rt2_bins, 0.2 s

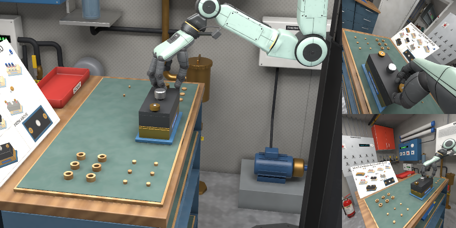R 476 -4 132, 2 1 -100, 97 23 2, 33, tips 19 32 148, 30 79 150, 9 88 151, -13 49 79. Base. Camera 673 1442 720, -12 -90 -43, -99 13 1

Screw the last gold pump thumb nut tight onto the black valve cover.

0 131 115 128 128 128 128 214 128 128 128 128 128 128 128 127 128 128 128 128 128 128 128
